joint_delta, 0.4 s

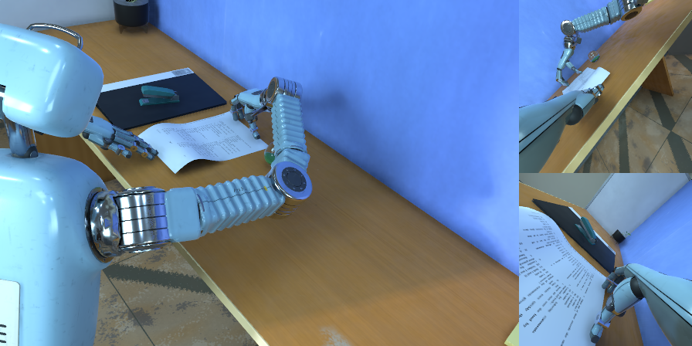R joints 73 64 -23 70 85 -61 -30, 780 -282 16, 10 -8 -99, 79 61 3, 90, tips 16 35 127, 25 142 127, 6 142 127, -11 143 122, -27 146 106. L joints 78 70 -42 127 84 -65 11, 519 39 -1, -8 16 -98, -45 87 17, 54, tips 58 -140 60, 29 -204 87, 5 -219 90, -19 -206 88, -44 -173 82. Torso joints 127. Camera -467 -413 750, 81 5 -58, 13 -99 9

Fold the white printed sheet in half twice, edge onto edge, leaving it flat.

R491498504499504508493501t501500500i500500500m500500500r500500500l500500500 L546422468428471477500499t499500500i500500500m500501503r500499499l499498495
